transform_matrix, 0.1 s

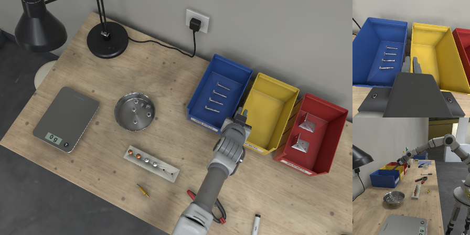R 789 3 126, 77 -1 -64, 0 -100 1, 8. Camera 401 59 1035, 29 14 -95, 44 -90 0
matrix: 0.637 -0.001 0.771 0.789 0.009 -1.000 -0.009 0.003 0.771 0.013 -0.637 0.126; gripper: 0.008

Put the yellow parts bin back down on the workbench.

matrix: 0.639 -0.001 0.769 0.772 0.010 -1.000 -0.009 0.004 0.769 0.013 -0.639 0.158; gripper: 0.009
